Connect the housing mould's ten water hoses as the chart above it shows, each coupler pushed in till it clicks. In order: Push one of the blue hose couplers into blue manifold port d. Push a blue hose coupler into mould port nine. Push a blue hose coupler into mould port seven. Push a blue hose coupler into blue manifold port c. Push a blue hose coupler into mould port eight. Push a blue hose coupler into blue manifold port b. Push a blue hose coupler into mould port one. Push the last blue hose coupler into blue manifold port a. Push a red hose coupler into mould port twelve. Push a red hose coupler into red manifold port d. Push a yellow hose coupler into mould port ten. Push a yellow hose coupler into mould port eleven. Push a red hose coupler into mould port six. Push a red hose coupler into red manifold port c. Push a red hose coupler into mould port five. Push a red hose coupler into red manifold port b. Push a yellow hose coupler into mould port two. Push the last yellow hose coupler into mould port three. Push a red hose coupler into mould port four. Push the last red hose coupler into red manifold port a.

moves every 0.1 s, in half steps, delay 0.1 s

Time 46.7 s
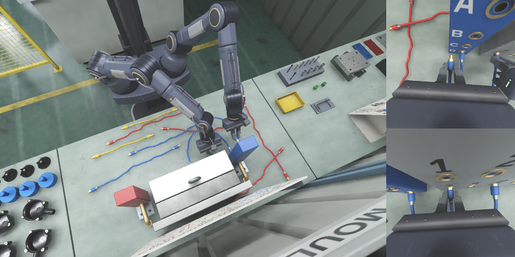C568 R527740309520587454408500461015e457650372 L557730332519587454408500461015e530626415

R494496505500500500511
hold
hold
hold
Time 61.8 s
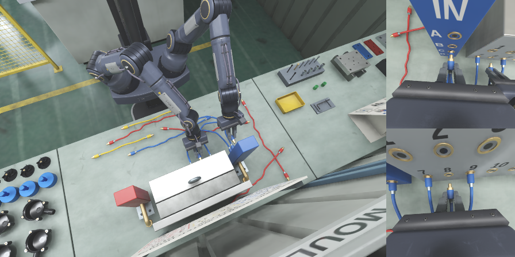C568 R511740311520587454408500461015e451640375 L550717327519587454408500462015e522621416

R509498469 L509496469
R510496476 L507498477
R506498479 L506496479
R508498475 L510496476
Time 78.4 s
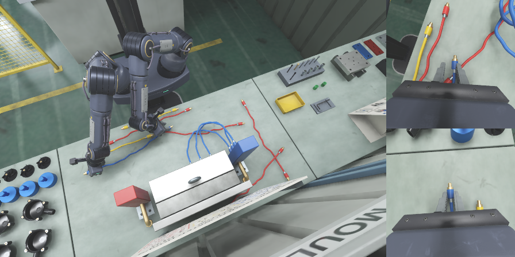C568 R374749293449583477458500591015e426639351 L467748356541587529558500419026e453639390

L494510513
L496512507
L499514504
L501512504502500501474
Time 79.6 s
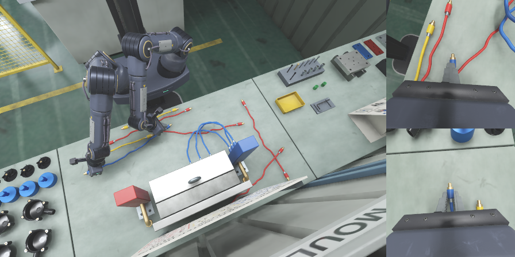C568 R374749293449583477458500591015e426639351 L466750357541587529558499419000e451639390

L502492507499502502517
L506480506499504502500
L511468505502506501526
L511466504502506501500
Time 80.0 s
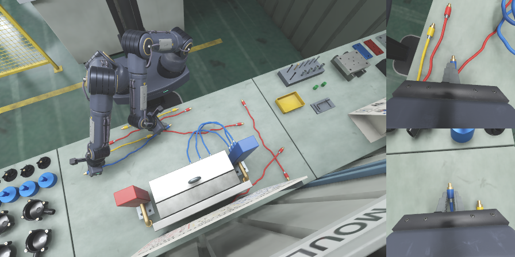C568 R374749293449583477458500591015e426639351 L466748357541587528557499418000e452638392

L508474502500504500500
L505486504
hold
hold
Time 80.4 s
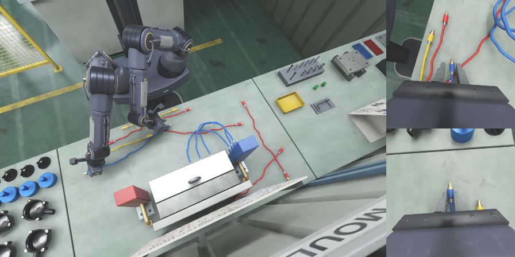C568 R374749293449583477458500591015e426639351 L468743358542587527554500416026e453634394

hold
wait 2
L499504497497496503500
L498508493496492507500
L498518493493490508500
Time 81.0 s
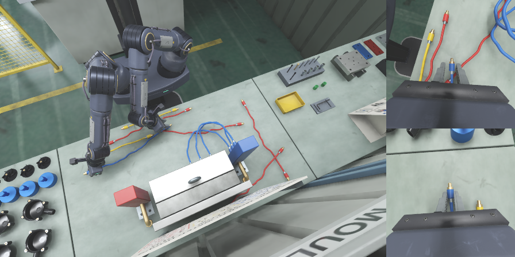C568 R374749293449583477458500591015e426639351 L468744357540588527556500417026e454634394

L498522493493490508500
L497522497496492507500
L500516500
L501510503
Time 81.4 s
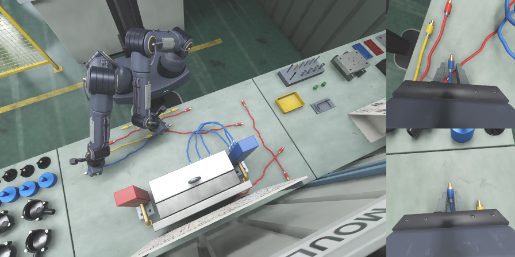C568 R374749293449583477458500591015e426639351 L467748356534590526561500421026e456635391

L501502503
hold
hold
L501504503
L501510504
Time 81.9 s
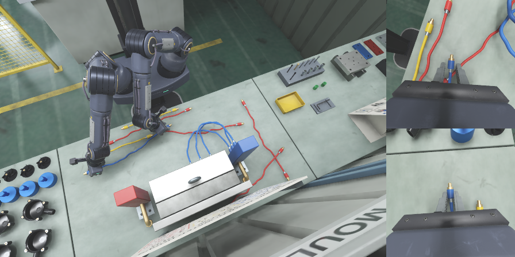C568 R374749293449583477458500591015e426639351 L467749356534590526561500421026e456636391

L501514504
L501514504
L501510504
hold
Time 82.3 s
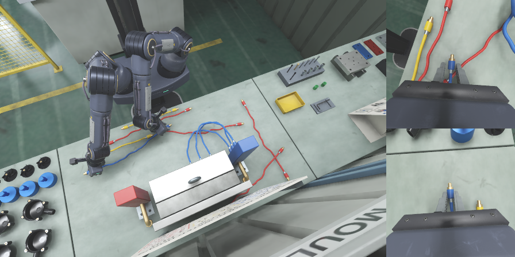C568 R374749293449583477458500591015e426639351 L467751356534590526561500421026e455638390

hold
L501500504500500500474
hold
hold
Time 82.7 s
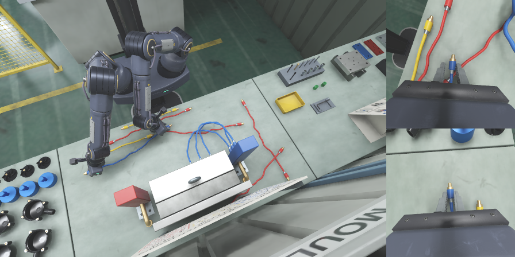C568 R374749293449583477458500591015e426639351 L467751356534590526561500421025e455638390

hold
hold
hold
R503494503 L499494502
R505488506 L496484501
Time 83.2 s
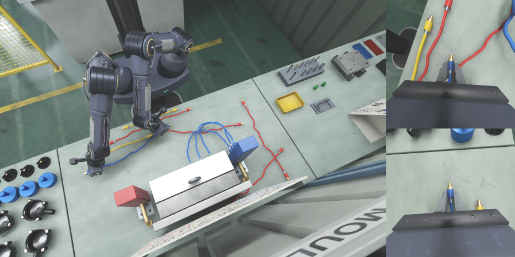C568 R374749293449583477458500591015e426639351 L467751356534590526561500421015e455638390

R506474506 L494466498
R510456507 L495446496500502500500
R519438508500496500500 L501428496500504500500
R527426508500492500500 L509420497500508500500e526458531
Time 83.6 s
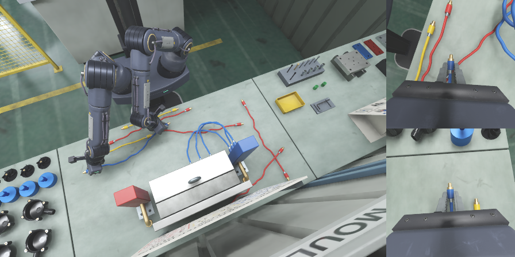C568 R376742294449583476458500591015e425635354 L466743355534590526560500420015e456634393

R545426510501486498500 L524424497500516500500e530460530
R567430512501480498500 L537430495501524498500e532462531
R585442516500474500500 L550444493501532498500
R597454517500470500500 L559454491501536498500
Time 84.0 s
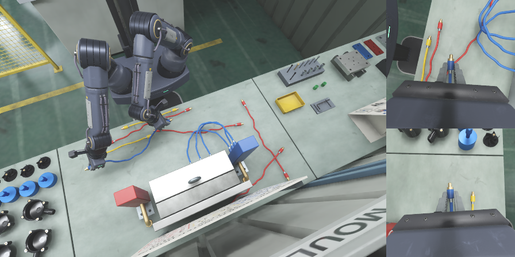C568 R387728296453583471447500585015e423624366 L472728354538590521549500413015e461626399

R603462517501468498500 L566460491501538498500
R607466518501468498500 L566464491501540498500
R611468520503468499500 L568466492499540497500
R611472520503468499500 L569468492499540497500
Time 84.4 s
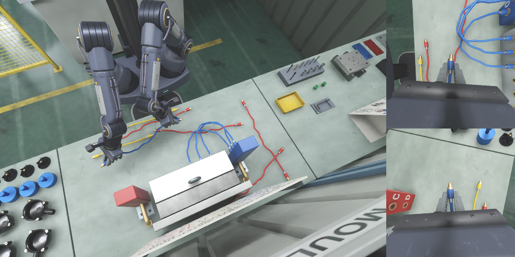C568 R408720300461584461429500571015e425618378 L485720352544589510523500403015e469619405

R610476517501468498500 L569470492501538498500
R611478520501466498500 L569472492501538498500
R613480520501466498500 L571474493498538499500
R611482520503468499500 L569476494498538499500
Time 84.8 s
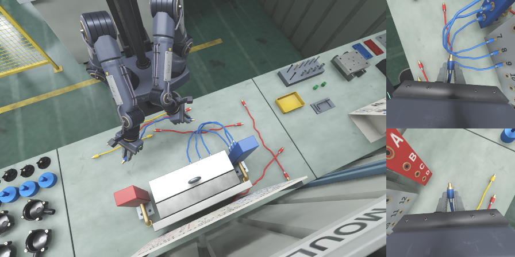C568 R431715303472584454414500552015e426616386 L500714350546589498495500400015e479614411

R612484518503468499500 L571478493499538497500
R610486517501468498500 L570480490499538497500
R609490519501468498500 L570480490501538498500
R611492520503468499500 L570482490501538498500
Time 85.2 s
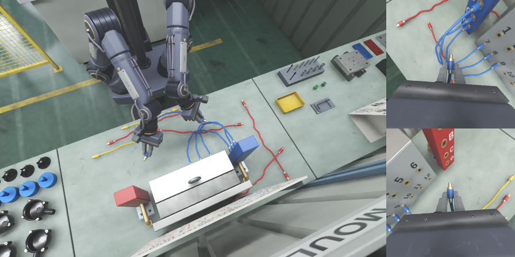C568 R455712307484585449405500530015e429616389 L515710348544588484467500406015e489611418

R613492520503468499500 L573484489499540497500
R611494520501468498500 L571486488498538499500
R613496520501466498500 L571486486498538499500
R609500519503468499500 L568486483499538497500
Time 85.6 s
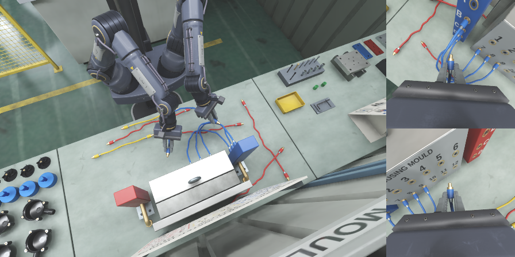C568 R478711311496585448400500508015e434619389 L530707345539588472442500418015e500610424

R611504520503466499500 L569486479499540497500
R611508520501466498500 L568490477498540499500
R609512519501468498500 L565490472496538499500
R605516518500468500500 L563490467496538499500
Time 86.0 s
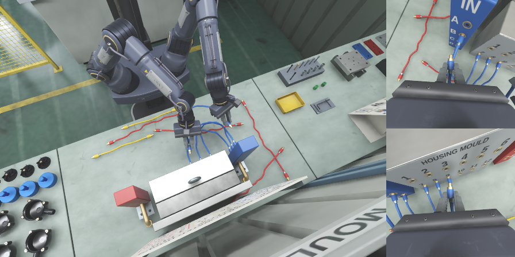C568 R502713314509586450401500484015e441624386 L545705340530587462422500438015e511612427

R591522516502470501500 L552492466499536497500
R576522513501476498500 L541494469499530497500
R551518510501482498500 L526494477498522499500
R531510508501488498500 L515494486500514500500
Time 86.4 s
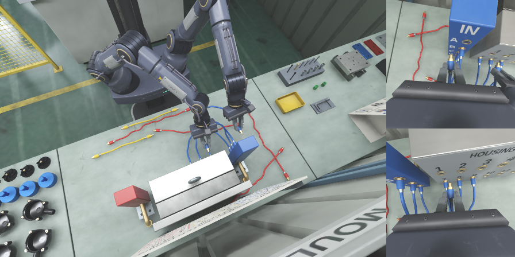C568 R520717317518586453406500465015e448632382 L556704333521586454409500458015e521616426

R513504504 L504496493
hold
R497498501500500500500
hold
hold
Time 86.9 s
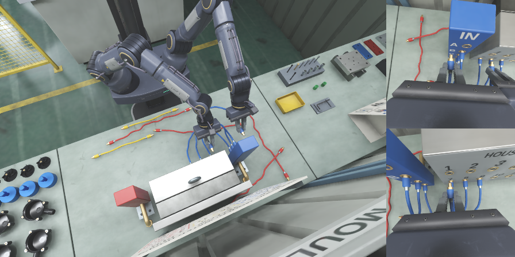C568 R524719318520587454408501461015e450635381 L557704332519587454408500461015e523618426

hold
R496498501 L496496501
R494498500 L492496500
hold
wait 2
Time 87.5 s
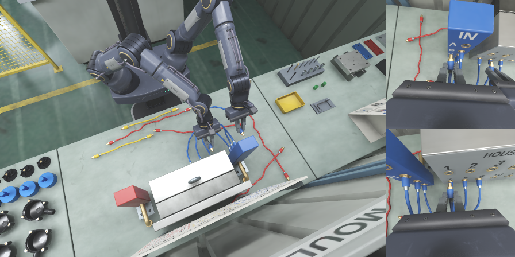C568 R523719318520587454408501461015e450634381 L557704332519587454408500461015e523617426

R502500492
R505500483
R508500473
R513498471
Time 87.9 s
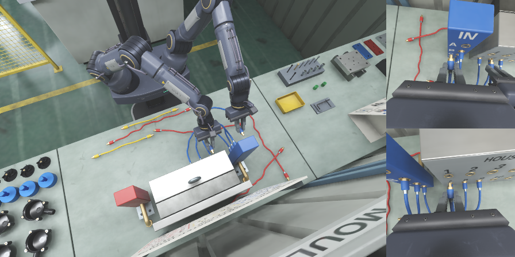C568 R524719315520587454408500461015e451636379 L557704332519587454408500461015e523617426

R510498474
R507498477
R506496479
R508496475
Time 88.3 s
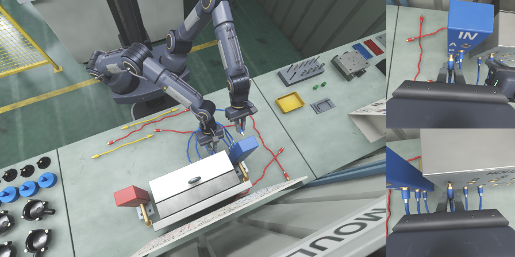C568 R526719311519587455408500462015e452640376 L557704332519587454408500461015e523617426

R508498475 L498500499
R508498475
R506498481
hold
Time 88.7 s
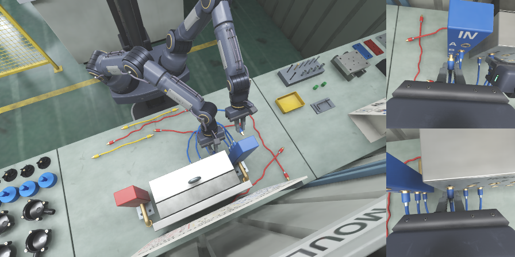C568 R527719309518588456408500462015e453643373 L556704332519587454408500461015e523618425

hold
R504498489
R500498494
R497498501
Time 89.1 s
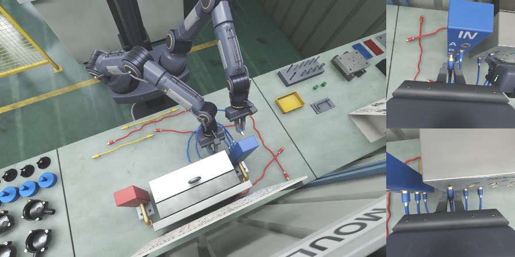C568 R527719309519588455408500462015e453643373 L557704332519587454408500461015e523618425

R496498505
R496496507
hold
hold
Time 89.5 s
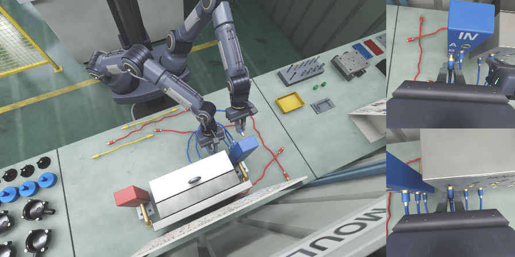C568 R527719309520586454408501461015e452641375 L557704332519587454408500461015e523618425

R496496505500500500511
hold
hold
hold
hold
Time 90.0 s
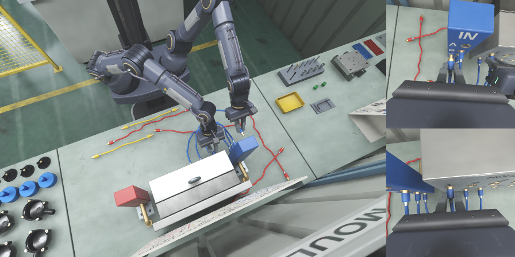C568 R527719309520587454408501461025e452641375 L557704332519587454408500461015e523617426

hold
R496498501
R494494505
R491484510 L496498501
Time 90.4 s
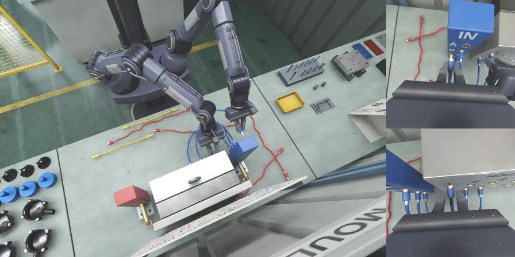C568 R527719310520587454408500461026e452640375 L557704332519587454408500461015e523617426

R479474512 L486498498
R464464514 L477498493
R451462516 L468496490
R447464515 L464498489
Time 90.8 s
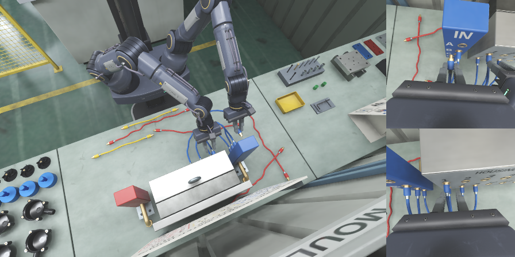C568 R522713312520586454408501461026e449635377 L554704331519587454408500461015e522617425

R455474511 L468498490
R467484506499500502500 L475500492
R482492503
L494498498
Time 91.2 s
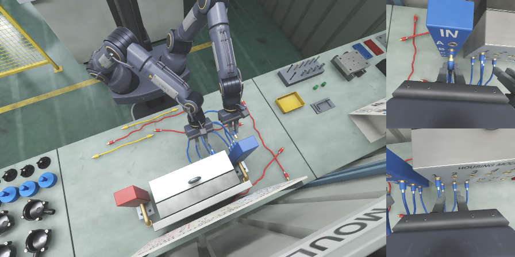C568 R514709314520586454408500461026e442627380 L548704329519587454408500461015e520617423

hold
hold
L502498494
L505498485
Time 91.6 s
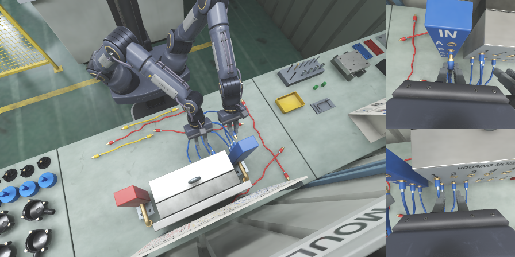C568 R514709314519586454408500461026e441627380 L548704328519587454408500461015e520617423

L510498476
L511496470
L511496472
L507496477
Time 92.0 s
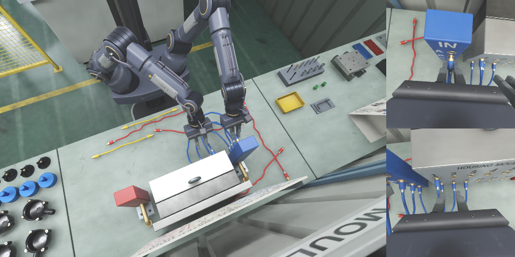C568 R514709314519586454408500461026e441627380 L551704323519587454408500462015e521619419

L504498487
L504498487
hold
hold
